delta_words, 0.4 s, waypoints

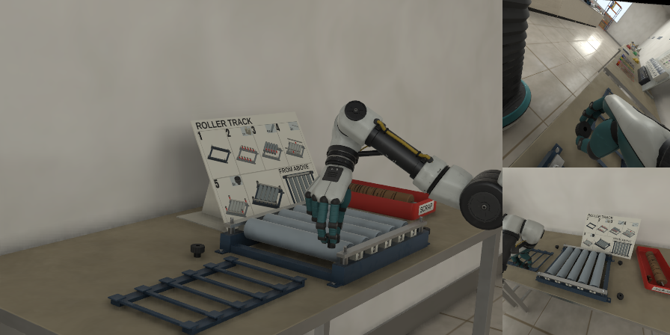R 182 417 1458, 0 100 0, -44 0 -90, 24, tips 15 27 124, 24 65 125, 6 65 125, -10 42 56, -22 42 51. Base. Camera 532, 1 19 98, 100 -5 0

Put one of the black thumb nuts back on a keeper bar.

R right 31 up 5 away 46 tipaway 0 close 15t501519494i498490497m500490497r500499500l500500500 B500500500
